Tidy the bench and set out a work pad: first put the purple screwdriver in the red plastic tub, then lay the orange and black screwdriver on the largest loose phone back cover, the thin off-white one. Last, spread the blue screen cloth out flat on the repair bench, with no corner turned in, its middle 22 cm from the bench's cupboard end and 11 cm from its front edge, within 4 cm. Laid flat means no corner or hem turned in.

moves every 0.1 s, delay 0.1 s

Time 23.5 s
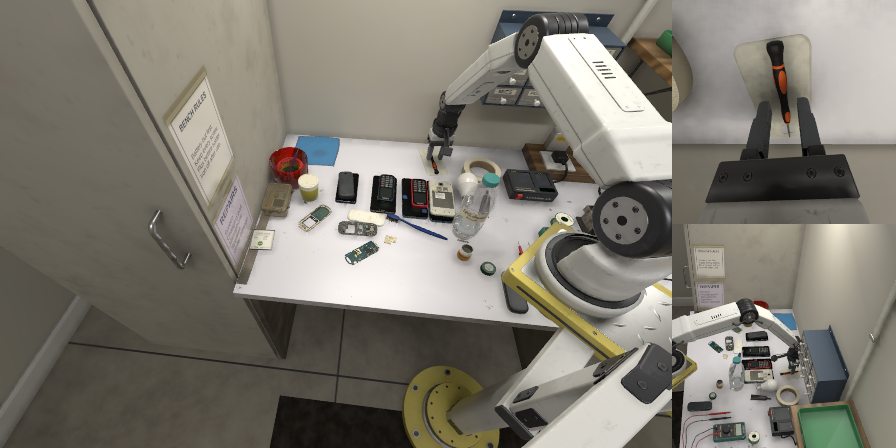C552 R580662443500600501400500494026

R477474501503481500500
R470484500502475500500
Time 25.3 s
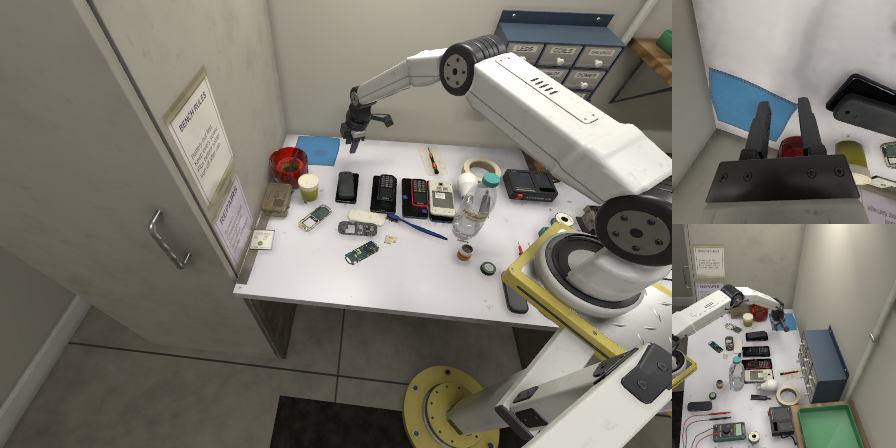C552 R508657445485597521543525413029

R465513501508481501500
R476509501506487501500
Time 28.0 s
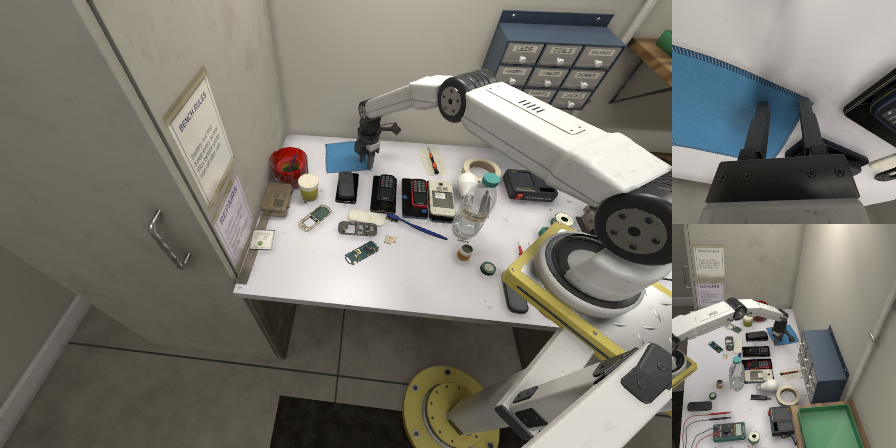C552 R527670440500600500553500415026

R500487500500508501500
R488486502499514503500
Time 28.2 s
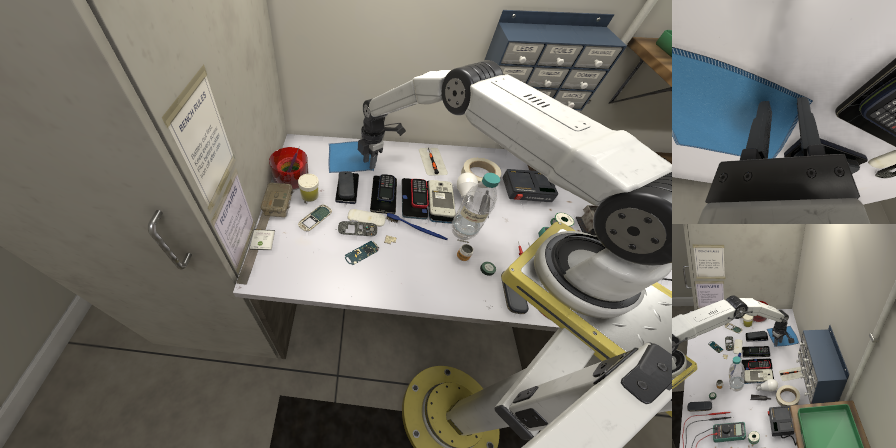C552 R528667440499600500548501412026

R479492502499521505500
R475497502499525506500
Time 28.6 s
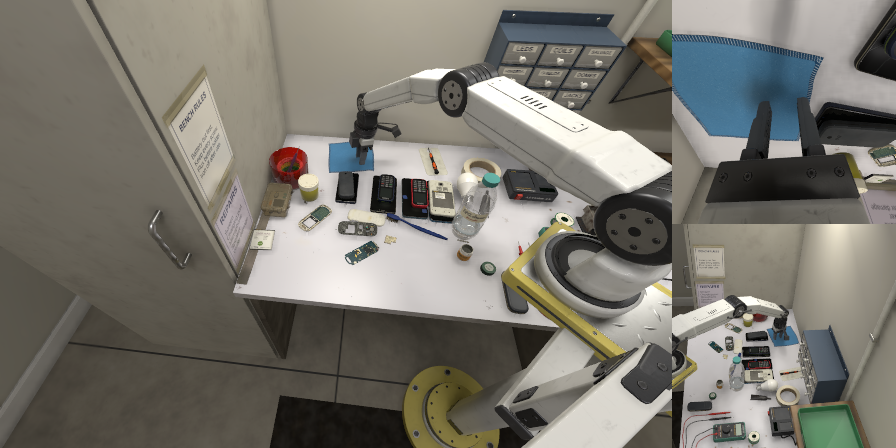C552 R518665441491600500516501401029

R484500502498516504500
R491500501499509502500
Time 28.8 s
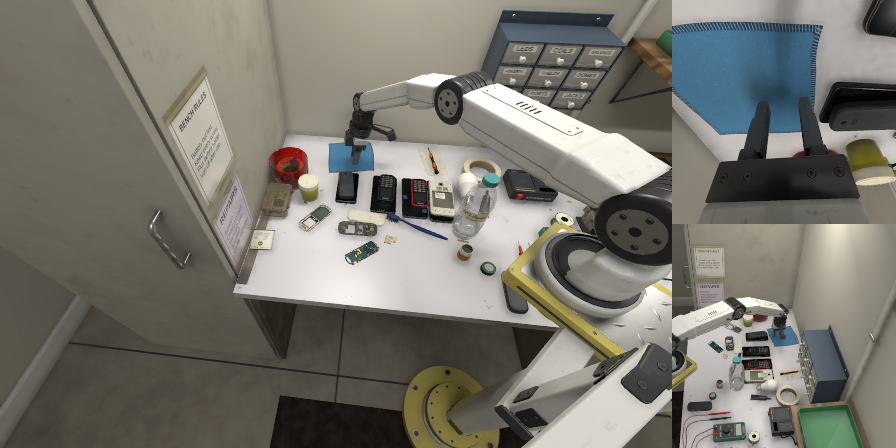C552 R515665442488599500504500400029

hold
hold
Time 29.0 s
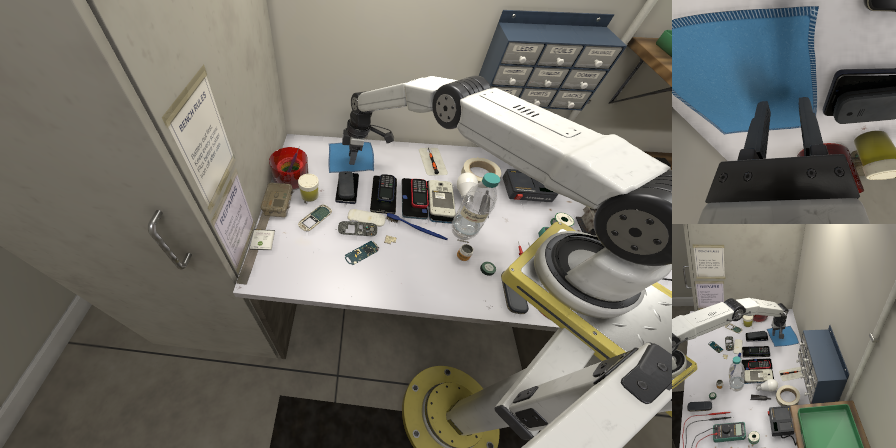C552 R514665442487599500501500400029

hold
R500506497500498498500
R499513495500497495500
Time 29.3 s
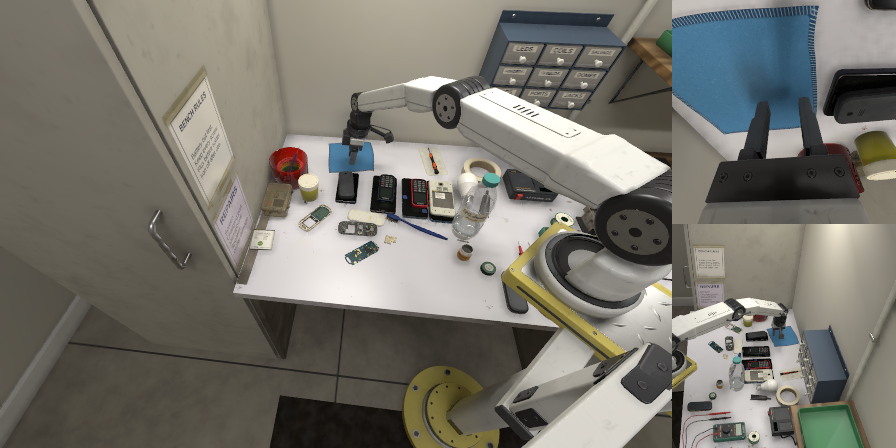C552 R514666441488599500502500400029

R498514495
R499510497500499498496
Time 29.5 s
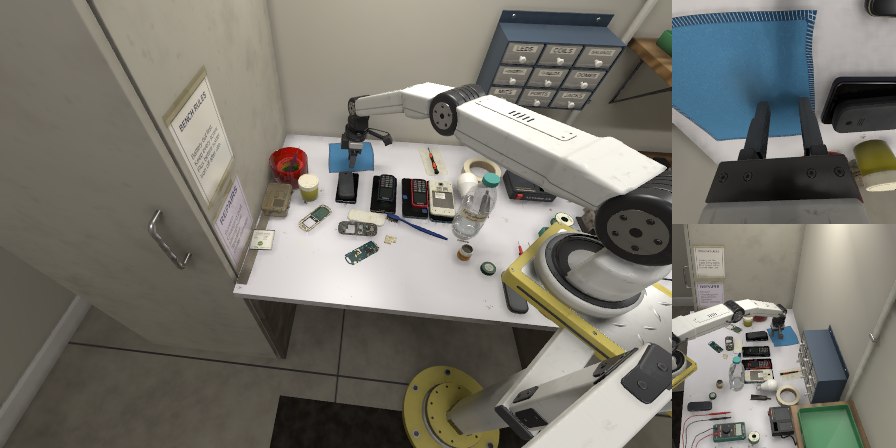C552 R513669440492600499504500400029

hold
R500503498500500500494
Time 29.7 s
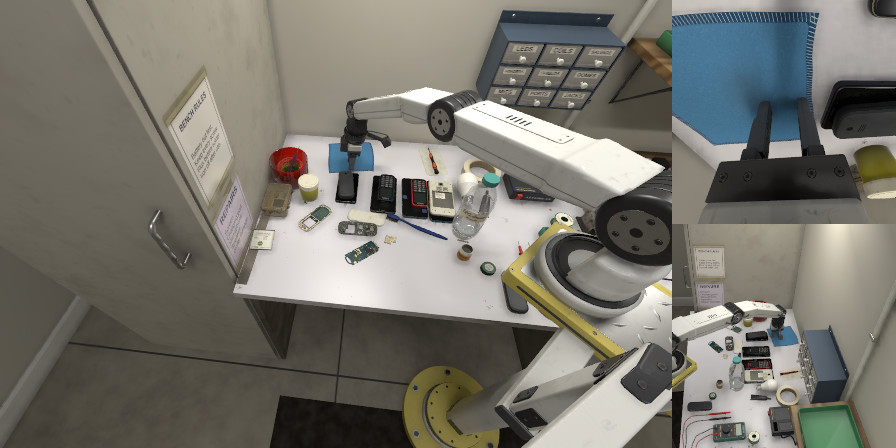C552 R513669440492600500504500400025

R500503497
R500503497500500500493
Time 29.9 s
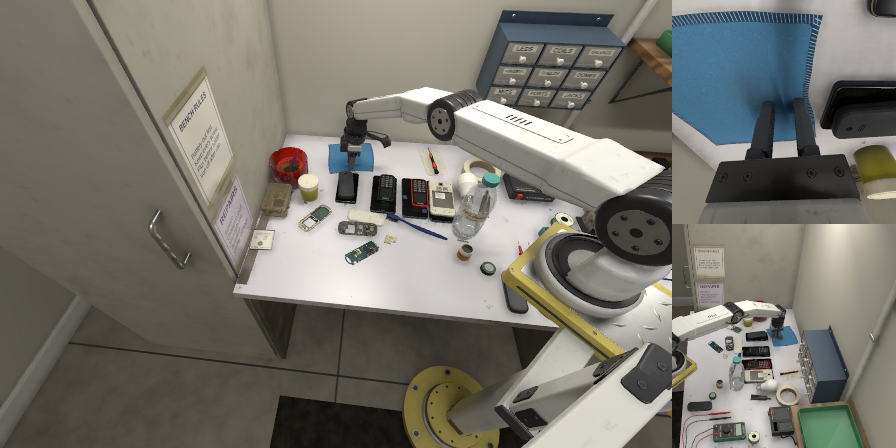C552 R513669440492600500504500400019

R501504497
R501504497500500500495
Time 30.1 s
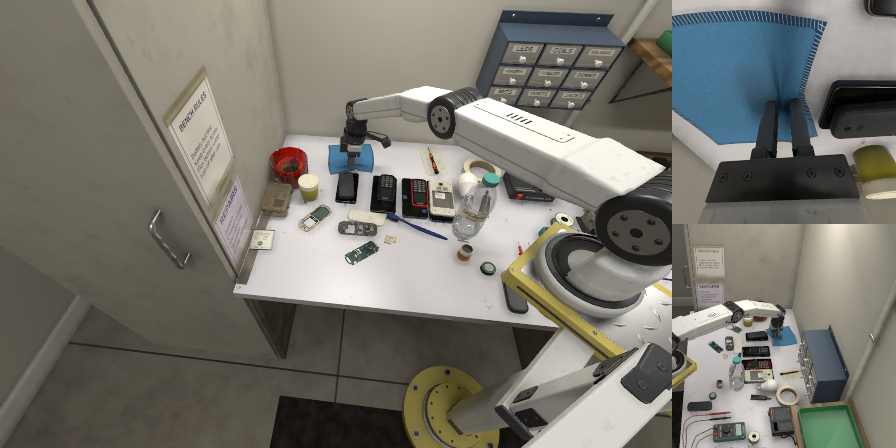C552 R513669440492600500504500400012

hold
R501504497500500500495
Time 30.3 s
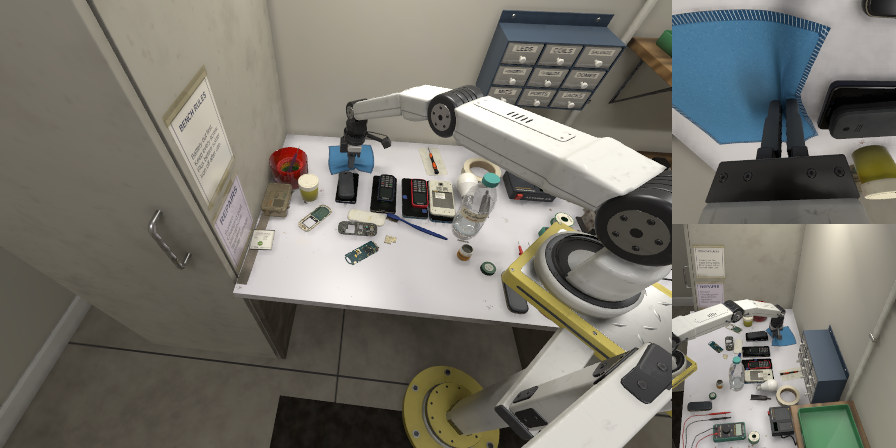C552 R513669439492600500504500400005

R501504496
hold
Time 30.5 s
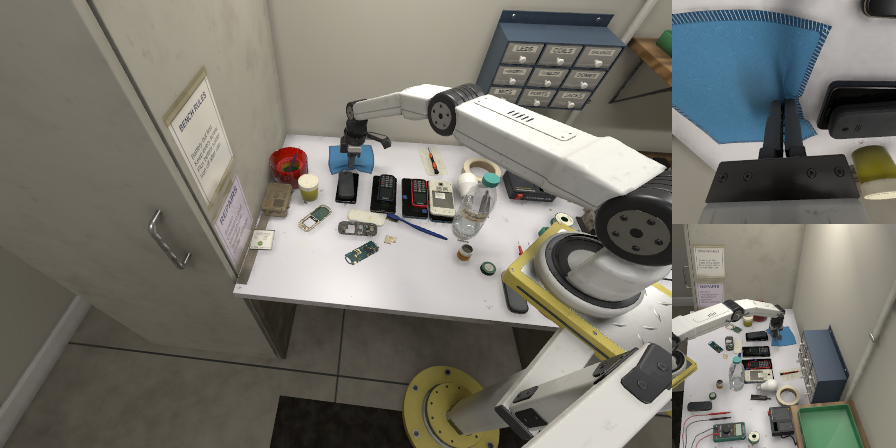C552 R513669439492600500504501400002

R501502497499500500500
R501500498
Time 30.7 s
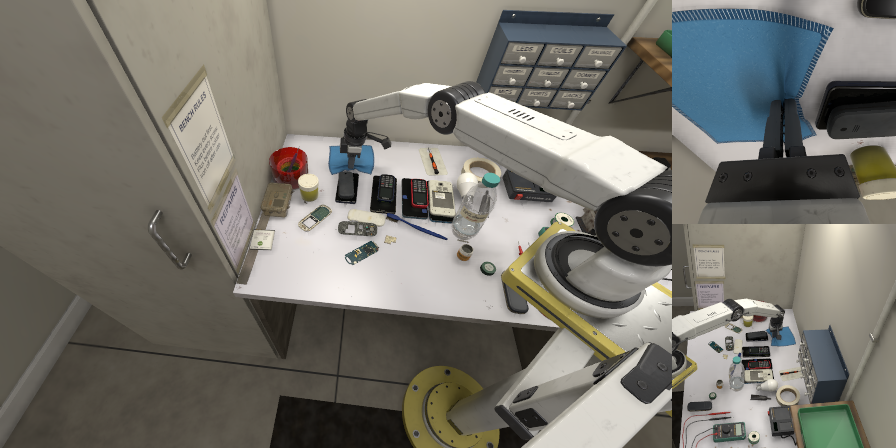C552 R513669438492600500504500400002

hold
hold
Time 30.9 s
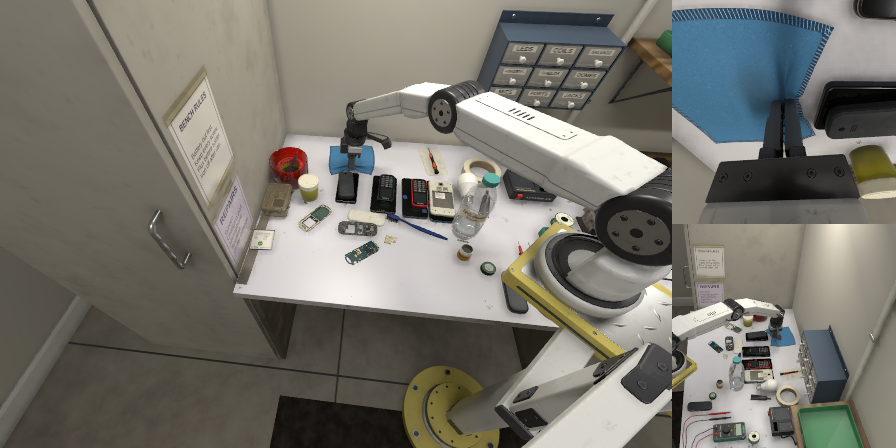C552 R513669438492600500504500400002

R500490498
R500480497
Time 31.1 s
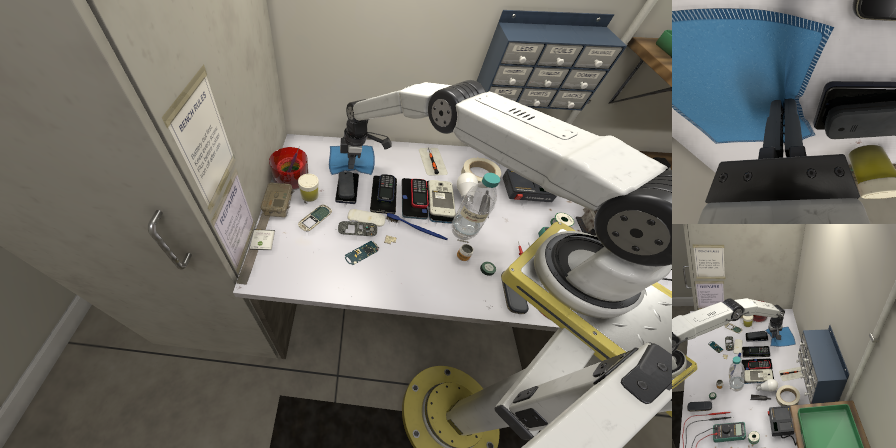C552 R513668438492600500504500400002

R499471495
R498469491499501499500
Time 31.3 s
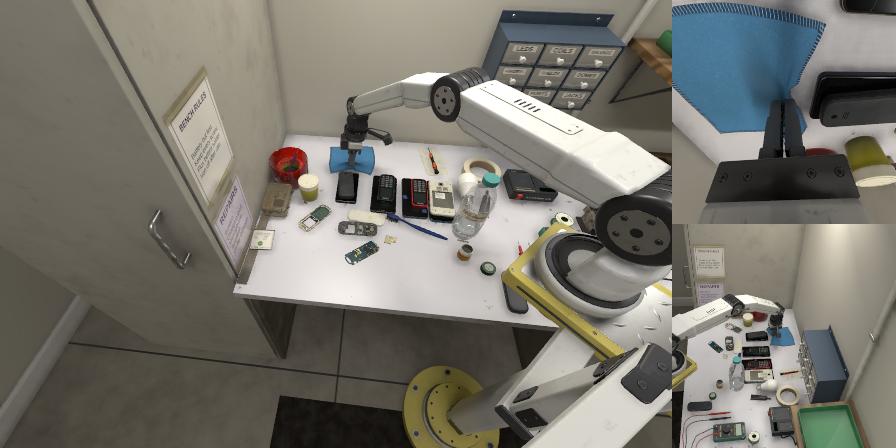C552 R513662437492600500504500400002

R496473482499504498500
R495480472499507497500
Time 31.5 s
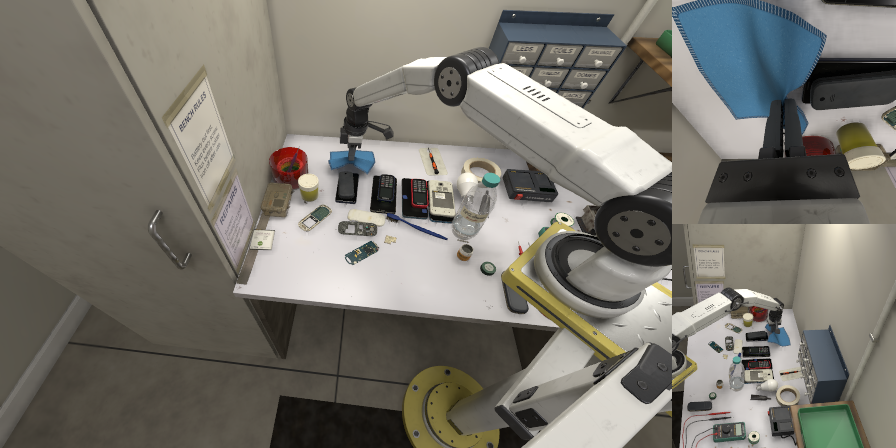C552 R513656433493600499501499400002

R494489465499508497500
R493496461499509497500
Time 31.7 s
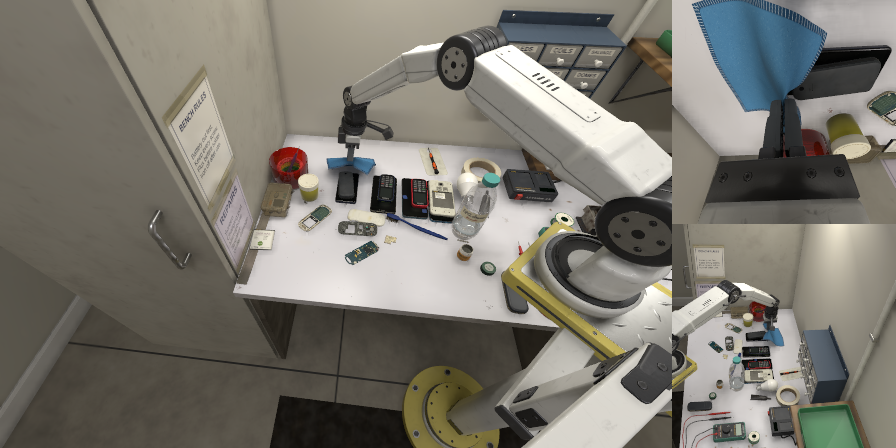C552 R511653426495600499495499400002

R492499458499509497500
R492500458500508497500
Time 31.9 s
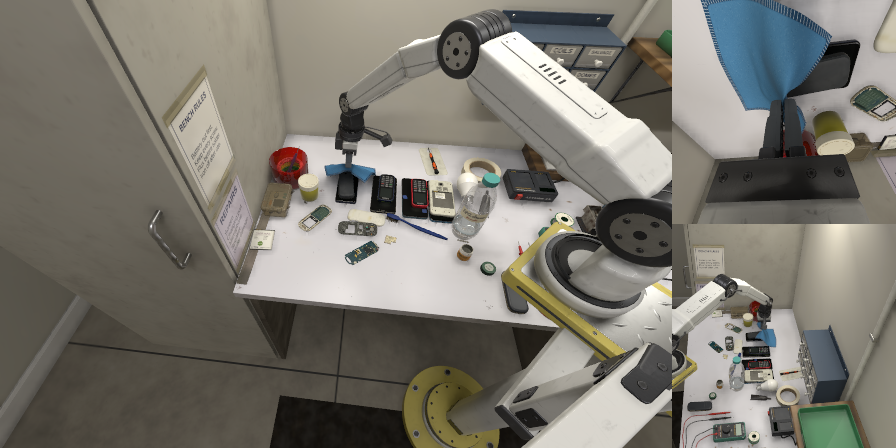C552 R510653417498600499488498401002

R491501459500507498500
R491501459500506499500
